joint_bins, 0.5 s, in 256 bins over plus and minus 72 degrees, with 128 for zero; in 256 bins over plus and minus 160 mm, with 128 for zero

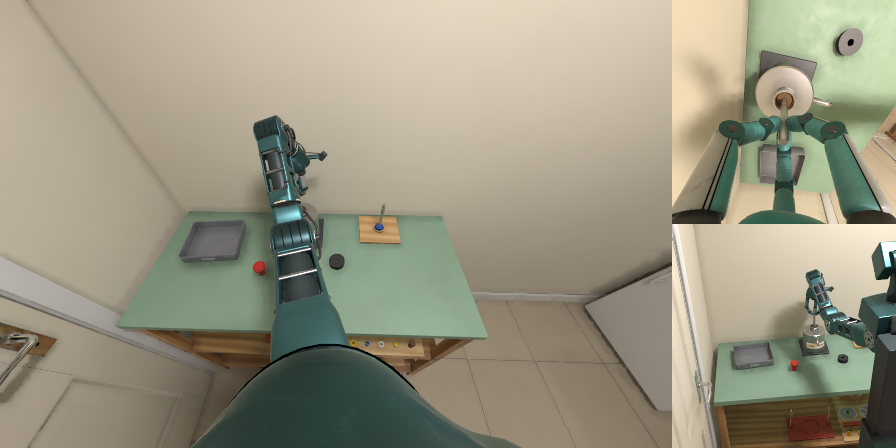R joints -10 63 63 -22 -91 -152, 689 69 228, 0 0 -100, -91 42 0, 5, tips 0 -11 151, 9 5 150, -9 5 150. Torso joints 661. Base. Camera 108 -7 714, 66 -6 -75, -9 -100 0

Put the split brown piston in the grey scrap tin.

118 126 152 127 123 130 58 128 128 128 128 128 128 128 128 128 128 128 128 128
